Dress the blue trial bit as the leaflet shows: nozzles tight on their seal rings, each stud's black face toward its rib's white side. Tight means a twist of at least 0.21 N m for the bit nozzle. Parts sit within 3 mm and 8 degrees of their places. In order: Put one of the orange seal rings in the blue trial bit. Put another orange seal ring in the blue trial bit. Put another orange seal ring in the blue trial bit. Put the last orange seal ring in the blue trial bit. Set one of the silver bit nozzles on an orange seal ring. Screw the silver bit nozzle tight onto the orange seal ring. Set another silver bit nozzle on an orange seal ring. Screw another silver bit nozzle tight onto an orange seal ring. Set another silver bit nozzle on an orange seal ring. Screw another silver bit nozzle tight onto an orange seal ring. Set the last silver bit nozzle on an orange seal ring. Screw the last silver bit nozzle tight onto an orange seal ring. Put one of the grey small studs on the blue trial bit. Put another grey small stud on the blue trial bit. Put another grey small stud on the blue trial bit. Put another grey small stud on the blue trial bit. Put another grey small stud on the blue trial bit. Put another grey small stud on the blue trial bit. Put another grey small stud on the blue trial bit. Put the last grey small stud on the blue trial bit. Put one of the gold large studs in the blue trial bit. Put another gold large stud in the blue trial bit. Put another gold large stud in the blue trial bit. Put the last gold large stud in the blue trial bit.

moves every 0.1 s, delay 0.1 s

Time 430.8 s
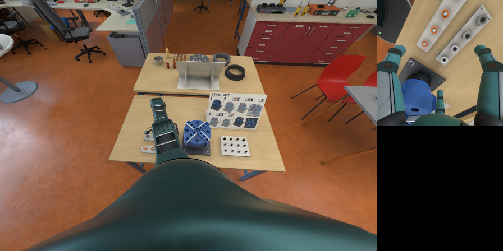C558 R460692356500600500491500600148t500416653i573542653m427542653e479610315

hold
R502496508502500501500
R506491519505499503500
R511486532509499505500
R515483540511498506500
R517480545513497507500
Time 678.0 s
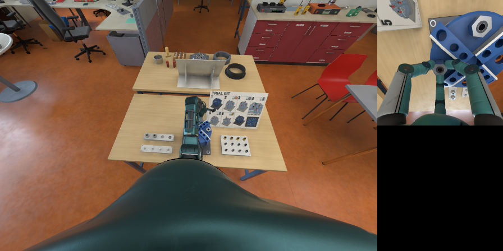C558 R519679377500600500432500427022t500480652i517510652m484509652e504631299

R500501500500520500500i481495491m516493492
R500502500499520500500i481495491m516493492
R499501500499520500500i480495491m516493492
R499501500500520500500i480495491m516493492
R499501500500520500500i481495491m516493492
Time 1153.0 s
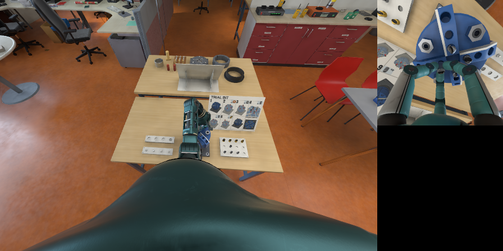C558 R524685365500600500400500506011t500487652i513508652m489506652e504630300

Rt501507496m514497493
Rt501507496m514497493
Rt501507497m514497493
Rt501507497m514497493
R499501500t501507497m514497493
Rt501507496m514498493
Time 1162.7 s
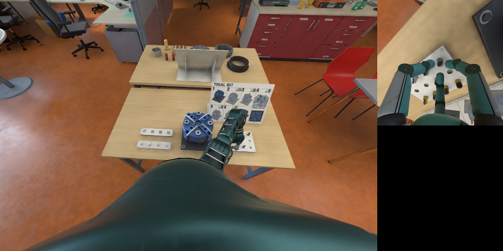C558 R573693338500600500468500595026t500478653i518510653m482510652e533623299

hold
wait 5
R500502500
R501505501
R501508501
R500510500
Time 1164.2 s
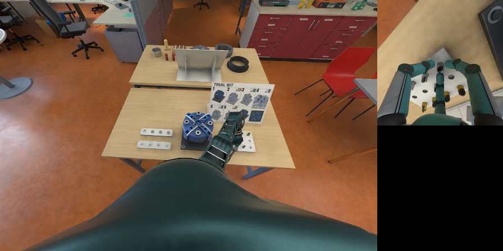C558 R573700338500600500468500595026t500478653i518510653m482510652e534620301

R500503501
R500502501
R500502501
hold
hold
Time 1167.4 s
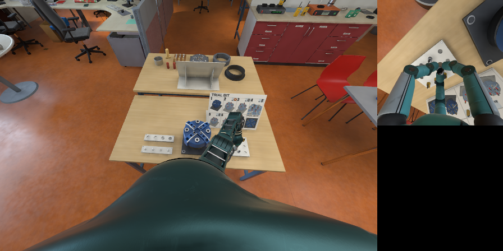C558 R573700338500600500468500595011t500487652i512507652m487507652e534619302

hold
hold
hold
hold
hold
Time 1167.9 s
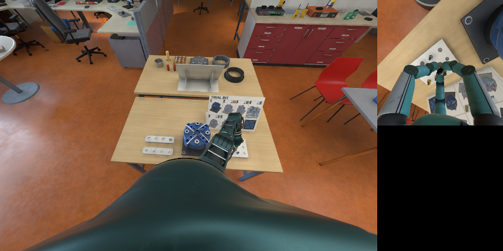C558 R573701338500600500468500595011t500487652i512507652m487507652e535619302

R497497504501496502500
R495495508502492504500
R493492512504487505500
R491490514505485506500
R490489513505483507500
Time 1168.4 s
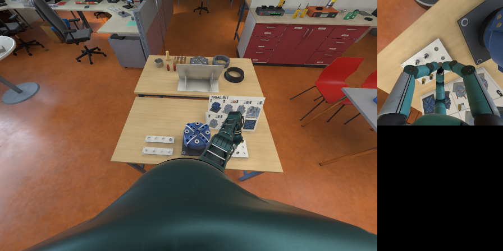C558 R571699341495600503459495591011t500487652i512507652m487507652e534620302

R490489512505482506500
R491490511506482505500
R491489511506482504500
R491488510505482504500
R491488510505482503500
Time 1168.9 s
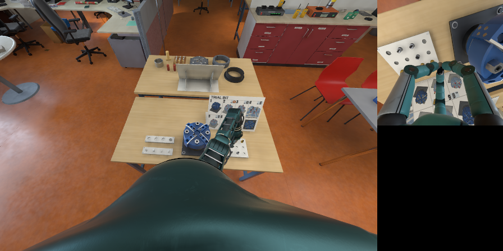C558 R566693348482598509432481571011t500487652i512507652m487507652e530625298

R491488509505482502500
R490488508505482502500
R490487508505482501500
R489487507504481500500
R489488506504481500500
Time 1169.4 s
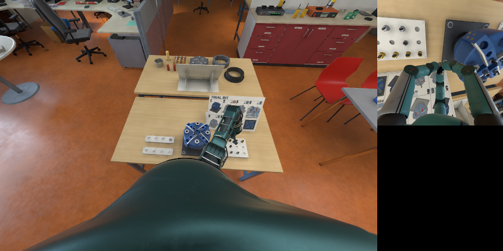C558 R561688352476597510415474546011t500487652i512507652m487507652e528627296

R489488505504481500500
R489488504504482499500
R489488505505482498500
R488489505504482498500
R487488504504481497500
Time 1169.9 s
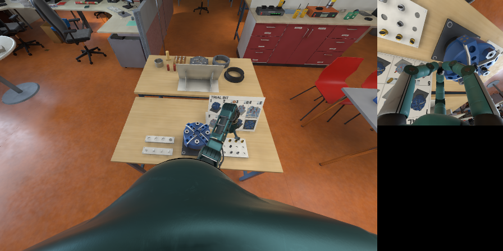C558 R555681355475596509404474511011t500487652i512507652m487507652e523631293

R487489503504481496500
R487491502503481496500
R487492501503482497500
R486492501503482496500
R486493500503482496500
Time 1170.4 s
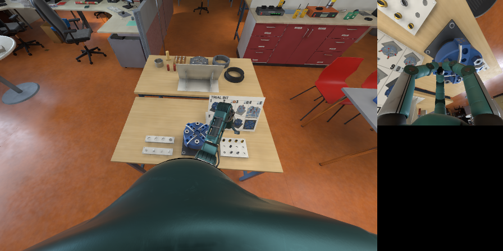C558 R548676356479597507405481477011t500487652i512507652m487507652e518635289

R486494500502482495500
R486495499502482495500
R485496497502482495500
R485497496502481495500
R484498495501481495500
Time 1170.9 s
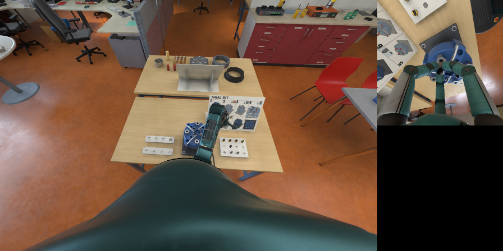C558 R542674356485599505414489450011t500487652i512507652m487507652e514637285

R484501494501482495500t500509496i486493492m513492493
R483504493501482495500
R483507491500482495500
R482508490499482495500
R484509489499484495500
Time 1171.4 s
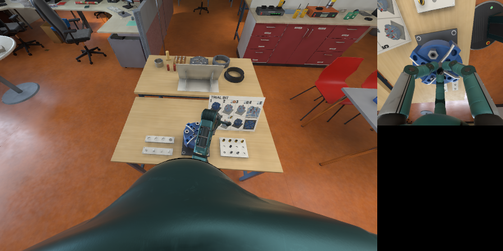C558 R533675352494600502434498425011t500487652i512507652m487507652e509641278

R486510490499486496500
R491513492499491498500t500510495m513491492
R495514496500495499500
R498514498500497500500m513491492
R500512500500499500500m513491492
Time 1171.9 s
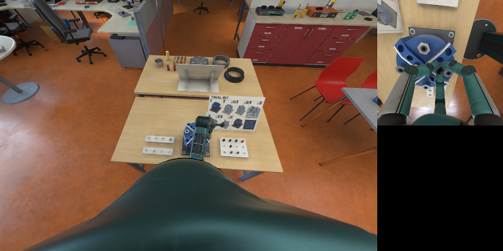C558 R528682348500600500452500412011t500487652i512507652m487507652e506644271

R500509499m513491492
R500506499m513491492
Rm513491492
Rm513491492
Rm513491492
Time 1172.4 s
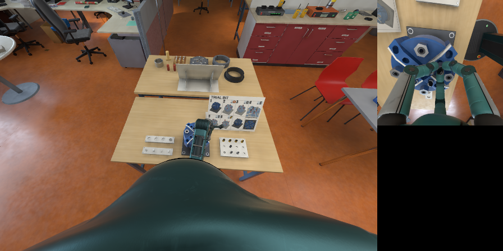C558 R528685348500600500452500412011t500487652i512507652m487507652e506644270

Rm513491492
Rm513491492
Rm512491492
R500500500m512491492
Rm512491493
Rm512491493
Rm512491493
R500500501500499500500m512491493
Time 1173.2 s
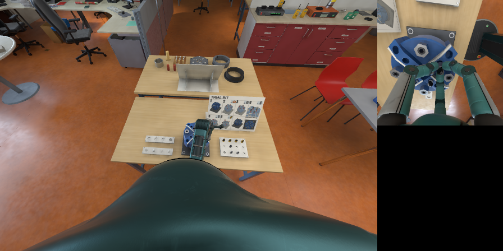C558 R528685348500600500452500412011t500487652i512507652m487507652e506644270

R500501501500497500500m512491493
R501502501m512491493
R501503501m512491493
Rm512491493
R500501500m512491493
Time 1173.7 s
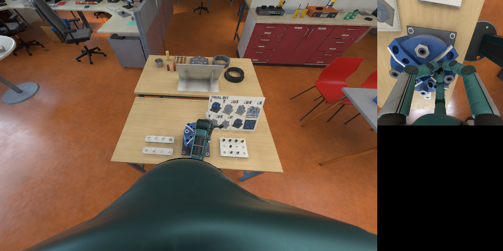C558 R528686348499600500454500411011t500487652i512507652m487507652e506644270

R499502500m512491493
Rm512491493
R500502500m512491493
R500503500m512491493
Rm512491493
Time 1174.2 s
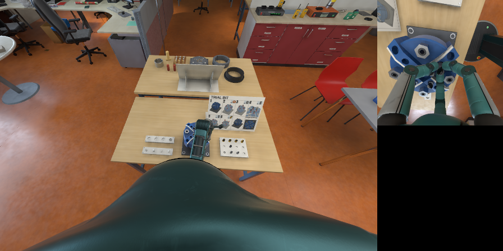C558 R528687348500600500454500411011t500487652i512507652m487507652e506644270

R500503501m512491492
R500502501m512491492
R500502500m512491492
Rm512491493
Rm512491493
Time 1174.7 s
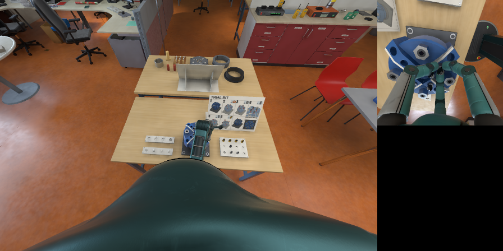C558 R528688348500600500454500411011t500487652i512507652m487507652e506644270

Rm512491493
Rm512490493
Rt500508497i489494494m510492494
Rt500503499i496498498m504497498
Rt500499500i501500500m499500500
hold
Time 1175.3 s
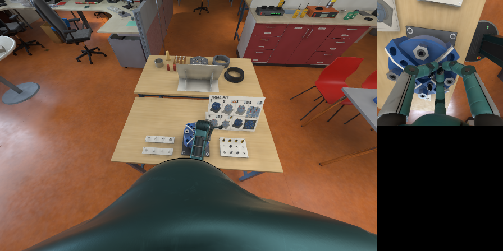C558 R528688348500600500454500411012t500487653i512507652m487508652e506644269

Rt500498500i501501500m499501500
Rt500498499i502501499m498501499
hold
Ri501501500
Rt500498500m501500500
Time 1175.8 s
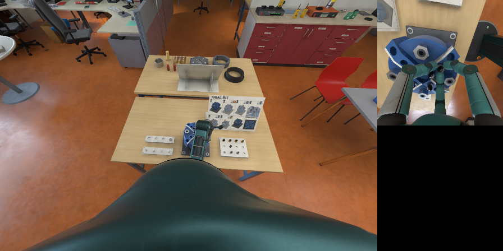C558 R528688348500600500454500411018t500484652i515509652m484509651e506644269

Rm501500501
Ri501500500m500500501
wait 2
R499498500
R499495500
R500493501
R500491501
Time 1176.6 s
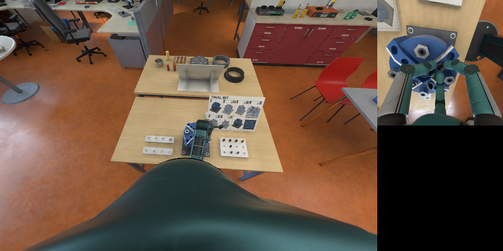C558 R528687348500600500454500411019t500482652i516509652m484509652e506644270

R500489500
R499487500
R500489500
R501492500
R501496500
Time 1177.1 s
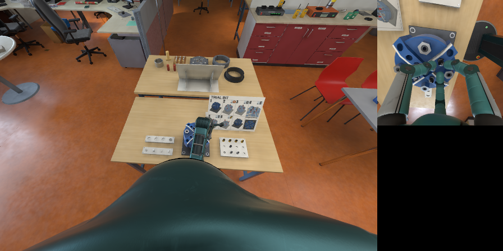C558 R528681349500600500454500411019t500482652i516509652m484509652e506644271

R501498500
R500499500
hold
hold
R506498499500504500500t500497500i503502500m497502500
R512495498500509500500
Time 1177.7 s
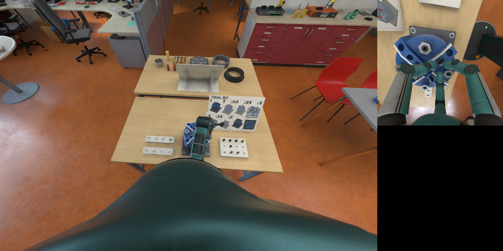C558 R529681348500600500453500412021t500481652i516509652m484509652e507643272

R518494497500515500500
R521496496500518500500
R522498495500519500500
R520499495500519499500
R519499495499519499500
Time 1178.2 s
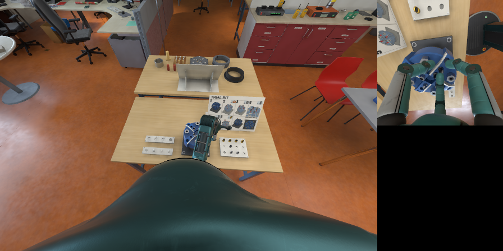C558 R539679346499600500429500430026t500479652i519511652m481511652e509643274

R518499496499519500500
R517499498500519500500
R517501498500519500500
R518500497500519499500
R518500496500518499500
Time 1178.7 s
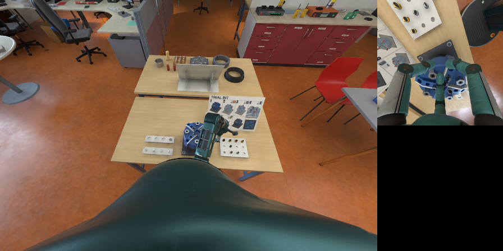C558 R548679345500600500409500458026t500479652i519511652m481511652e511641278

R517499496500519500500
R517499497500519500500
R517500496499519500500
R518502495499519500500
R518503496500519500500
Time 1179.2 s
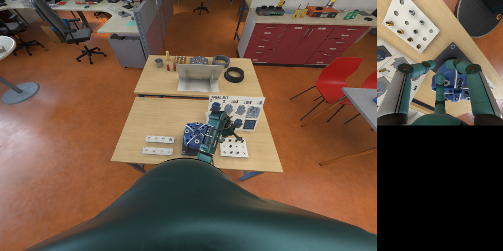C558 R557679342499600500400499490026t500479652i519511652m481511652e515639282

R517502496500519499500
R517502497500518499500
R516502497500518500500
R517502497500519500500
R517502497500519500500
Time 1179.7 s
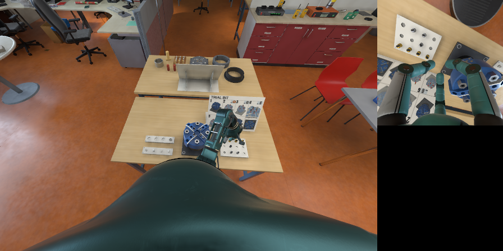C558 R566680341500600501403500523026t500479652i519511652m481511652e520636287

R517503497499519500500
R516504497500519500500
R515504496500519500500
R515503495500519500500
R515503496500519500500
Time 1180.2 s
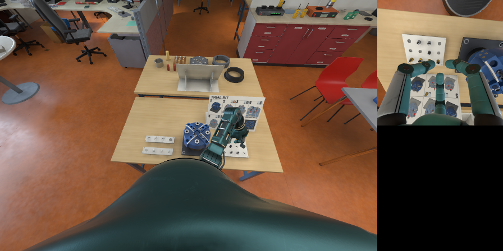C558 R574682339500600501416499554026t500479652i519511652m481511652e526631291

R515504496500519500500
R515504497500519500500
R514504497499518500500
R513504498499516500500
R511503499500514500500
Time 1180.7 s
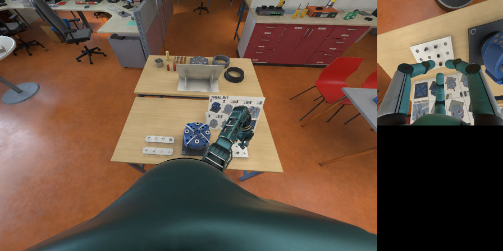C558 R581684337500600500438500578026t500479652i519511652m481511652e533625296

R509503500500512500500
R507502500500509500500
R505502499500506500500
R504501499500505500500
hold
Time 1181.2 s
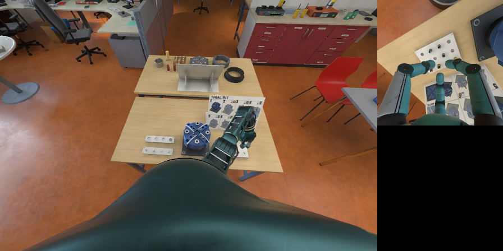C558 R585685337500600500451500587026t500479652i519511652m481511652e538620299

R501499500500502500500
hold
hold
hold
R500502500
R500506500e499506500
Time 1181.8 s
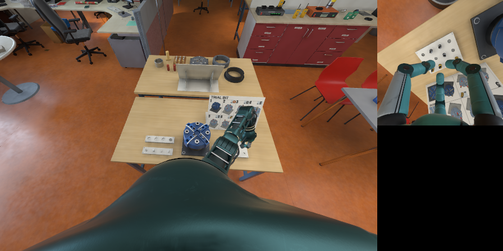C558 R585685337500600500452500588026t500479652i519511652m481511652e538620299

R500513500e499514500
R500519500e499522499
R500524500e499524500
R500529500e500523500
R500529500e500522501
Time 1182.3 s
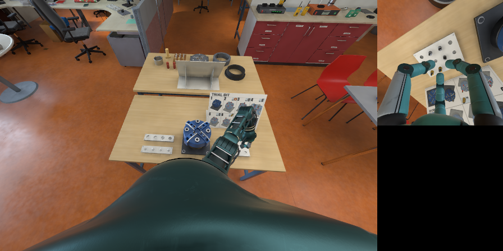C558 R585686337500600500452500588026t500479652i519511652m481511652e538620299

R500525500e500522500
R500522500e499523500
R500523500e499523500
R500523500e499524500
R500523500e499524500
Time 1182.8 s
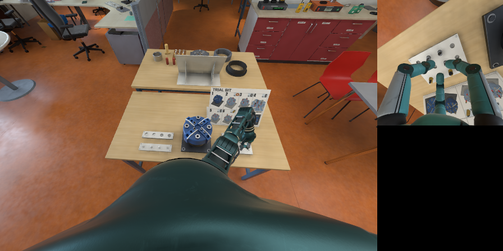C558 R585687337500600500452500588026t500479652i519511652m481511652e538619300

R500523500e499524499
R500524500e499524500
R500523500e499524500
R500522500e499525499
R500518500e499525499
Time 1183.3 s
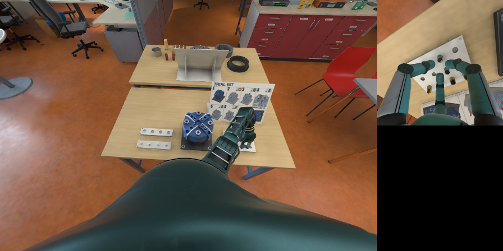C558 R585687337500600500452500588026t500479652i519511652m481511652e538620299

R499513500e499519499
hold
R500501500
hold
hold
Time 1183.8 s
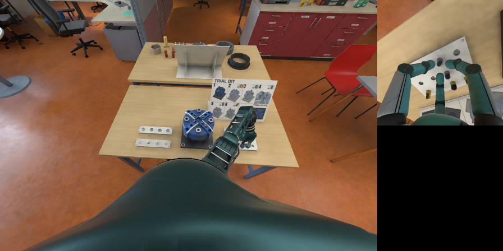C558 R585685337500600500452500588026t500479652i519511652m481511652e538620299

hold
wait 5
R501503501
R501505501
R501507501
R501509500
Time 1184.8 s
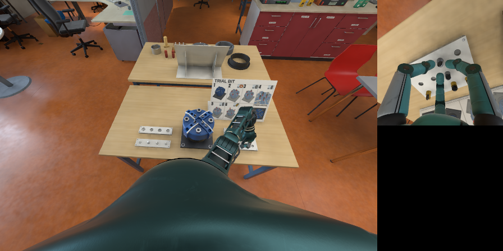C558 R585687337500600500452500588026t500479652i519511652m481511652e539619300

R500510500
R500511500
R500509500
R500508500
R500506500
